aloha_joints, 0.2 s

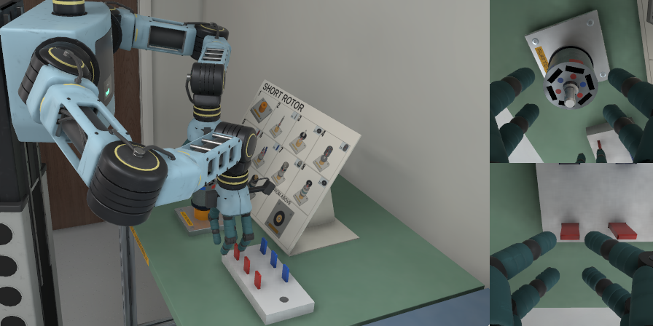R joints 63 61 -82 123 -110 84 -48, 379 -209 66, 0 0 -100, 34 -94 0, 23, tips 19 -20 130, 19 19 130, -19 18 130, -19 -19 130. L joints 81 17 -91 114 -99 89 98, 330 -17 128, -1 -1 -100, 100 2 -1, 60, tips 19 38 131, 19 -38 131, -19 -38 131, -19 38 131. Torso joints 730. Base. Camera 307 -1137 677, 9 90 -42, 100 -8 5
[1.414, 0.302, -1.596, 1.987, -1.733, 1.558, 1.712, 0.54, 0.019, 0.038, 0.131, 0.019, -0.038, 0.131, -0.019, -0.038, 0.131, -0.019, 0.038, 0.131, 1.099, 1.063, -1.434, 2.147, -1.915, 1.463, -0.834, 0.20, 0.019, -0.020, 0.130, 0.019, 0.019, 0.130, -0.019, 0.018, 0.130, -0.019, -0.019, 0.130, 0.730, 0.000, 0.000, 0.000]

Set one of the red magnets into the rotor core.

[1.487, 0.373, -1.500, 2.012, -1.618, 1.634, 1.659, 0.59, 0.019, 0.041, 0.131, 0.019, -0.041, 0.131, -0.019, -0.041, 0.131, -0.019, 0.041, 0.131, 1.086, 1.060, -1.442, 2.138, -1.933, 1.448, -0.836, 0.09, 0.019, -0.012, 0.131, 0.019, 0.012, 0.131, -0.019, 0.015, 0.131, -0.019, -0.012, 0.131, 0.730, 0.000, 0.000, 0.000]
